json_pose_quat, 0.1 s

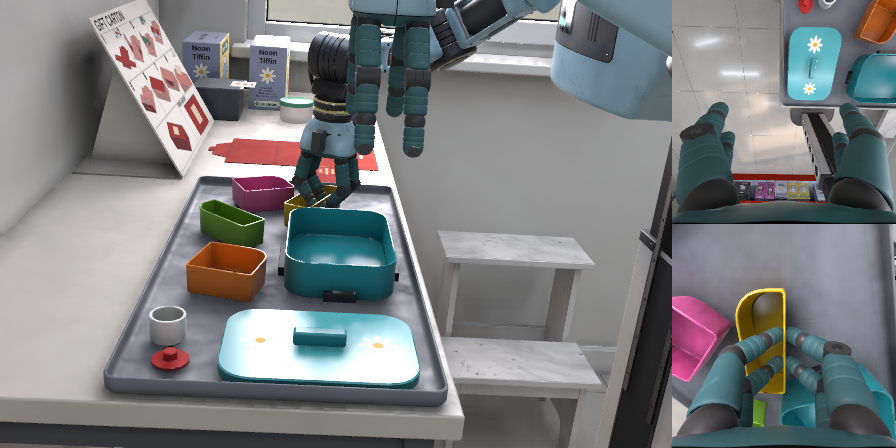R 401 -190 34, 3 -2 -100, -90 44 -3, 0, tips 19 -6 130, 19 7 131, -19 7 131, -19 -7 130. L 378 287 280, 0 0 -100, 0 -100 0, 112, tips 19 66 131, 19 -66 131, -19 -66 131, -19 66 131. Base. Camera 447 908 422, -6 -93 -36, -100 4 6
{"right": {"position": [0.401, -0.190, 0.034], "rotation": [0.009, -0.528, 0.849, -0.015], "gripper": 0.000, "thumb": [0.019, -0.006, 0.130], "index": [0.019, 0.007, 0.131], "middle": [-0.019, 0.007, 0.131], "ring": [-0.019, -0.007, 0.130]}, "left": {"position": [0.378, 0.287, 0.280], "rotation": [0.000, 1.000, 0.000, -0.001], "gripper": 0.112, "thumb": [0.019, 0.066, 0.131], "index": [0.019, -0.066, 0.131], "middle": [-0.019, -0.066, 0.131], "ring": [-0.019, 0.066, 0.131]}, "base": [0.000, 0.000, 0.000]}

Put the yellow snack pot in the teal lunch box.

{"right": {"position": [0.401, -0.190, 0.038], "thumb": [0.019, 0.007, 0.123], "index": [0.019, -0.015, 0.118], "middle": [-0.019, -0.015, 0.118], "ring": [-0.019, 0.015, 0.118]}, "left": {"rotation": [0.000, 1.000, 0.000, 0.000]}}
